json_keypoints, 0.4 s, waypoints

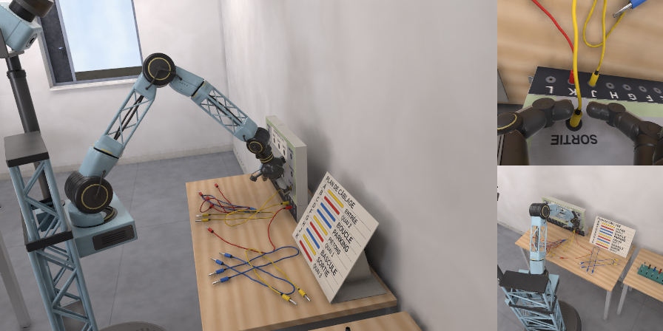R 815 -118 130, 40 2 -92, 18 98 10, 15, tips 0 -20 158, 30 125 157, 0 18 160, -30 125 157. Base. Camera -82 -1439 888, 45 81 -37, 86 -51 -7
{"arm": {"points": [766.9, -121.2, 240.4, 811.9, -135.2, 128.6, 818.1, -101.1, 132.3], "thumb": [0.0, -20.0, 158.4], "index": [30.3, 125.1, 156.7], "middle": [0.0, 18.1, 160.3], "ring": [-30.3, 124.9, 156.7]}, "base": [0.0, 0.0, 0.000]}

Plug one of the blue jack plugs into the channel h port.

{"arm": {"points": [748.8, -94.7, 271.3, 779.4, -110.5, 155.0, 791.8, -78.0, 159.1], "thumb": [0.0, -20.4, 158.3], "index": [30.3, 125.1, 156.9], "middle": [0.0, 18.5, 160.3], "ring": [-30.3, 125.3, 156.1]}, "base": [0.2, 0.0, 0.000]}
